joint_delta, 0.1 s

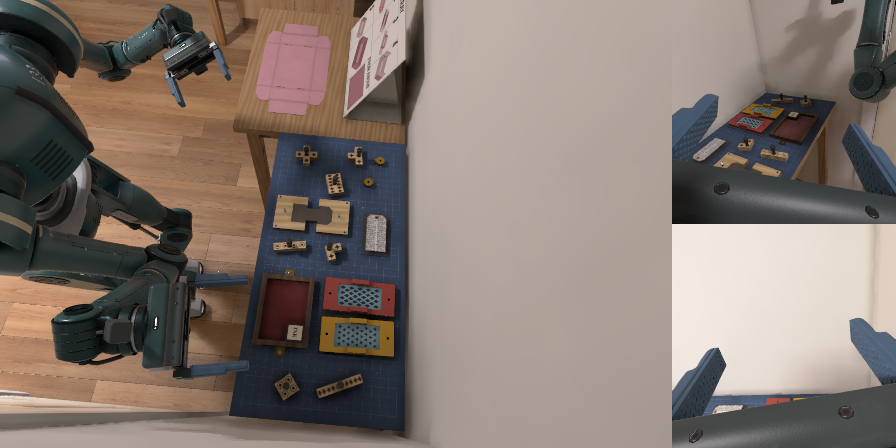R joints 45 -4 44 133 25 -98 145, 479 -394 440, 100 1 -7, 1 -100 1, 110. L joints 0 35 13 131 -73 64 -63, 373 154 332, 34 -94 -7, -89 -29 -34, 110. Torso joints 445. Base. Camera 575 -518 1016, 8 42 -90, 99 -9 5

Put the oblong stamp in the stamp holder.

R500500500501500500500500 L500500500500500500500500 B511528500
